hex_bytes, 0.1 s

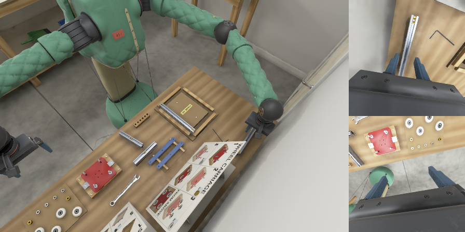R -480 697 210, 0 100 0, -67 0 -74, 110. L 387 877 409, 0 100 0, -78 0 63, 40. Base. Camera 974, 1 87 49, 100 -2 0

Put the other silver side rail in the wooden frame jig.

8008008008008008000007BF7FC85C800800800A34800800800
